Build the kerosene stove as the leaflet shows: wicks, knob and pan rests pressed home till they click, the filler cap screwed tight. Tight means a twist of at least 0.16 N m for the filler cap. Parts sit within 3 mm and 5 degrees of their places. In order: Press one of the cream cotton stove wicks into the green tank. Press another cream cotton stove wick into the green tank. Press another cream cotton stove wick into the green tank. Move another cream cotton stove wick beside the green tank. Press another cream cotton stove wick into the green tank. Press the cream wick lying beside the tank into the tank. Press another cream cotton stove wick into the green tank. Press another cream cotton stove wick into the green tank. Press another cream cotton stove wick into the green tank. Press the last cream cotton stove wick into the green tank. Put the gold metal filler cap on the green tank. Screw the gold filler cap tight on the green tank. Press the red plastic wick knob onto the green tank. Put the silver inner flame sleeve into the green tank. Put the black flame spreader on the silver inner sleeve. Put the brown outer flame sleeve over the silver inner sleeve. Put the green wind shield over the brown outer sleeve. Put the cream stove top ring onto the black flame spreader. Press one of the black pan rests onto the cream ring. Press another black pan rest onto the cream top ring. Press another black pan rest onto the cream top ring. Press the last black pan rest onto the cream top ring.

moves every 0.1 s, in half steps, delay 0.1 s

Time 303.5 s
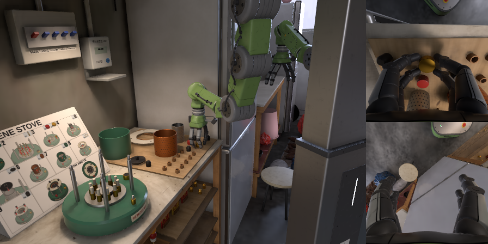C519 R628567593496600497409495458126t518426647i518574647m482574647r482426647e638530521 L516628539498600501450500413023t518518647i518479647m482480646r482521646e547563469

Lt500494500i500505500m500505500r500495500
Lt500494500i500505500m500505500r500495500
Lt500500499i500505500m500499500r500495500
Li500500499r500495500
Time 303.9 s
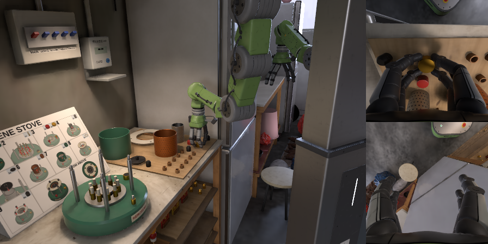C519 R627567593496600497409495458126t518426647i518574647m482574647r482426647e638530521 L516627539498600501450500413015t519514647i518483647m482483647r482516647e546563469

Lt500494498i500506498m500507498r500496498
Lt500487496i500514495m500517494r500488495
Lt500482493i500523490m500525489r500481490
Lt500483492i500523489m500524489r500479490
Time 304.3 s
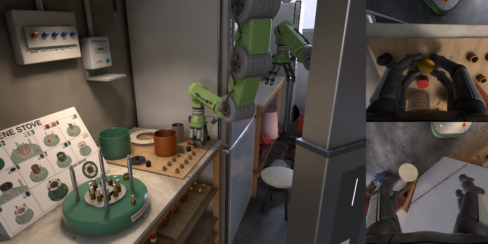C519 R627567593496600497409495458126t518426647i518574647m482574647r482426647e638530521 L516628539498600501450500413010t519512646i518486646m482485646r482513646e547563469

Lm500522490
hold
hold
L501492498
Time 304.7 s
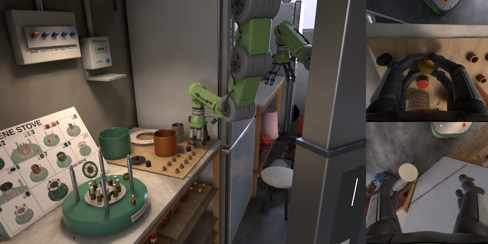C519 R627567593496600497409495458126t518426647i518574647m482574647r482426647e638530521 L516628539498600501450500413006t520509645i518487645m482486646r482513645e547563469

L501486498
L501478498
L499472497
L498464499
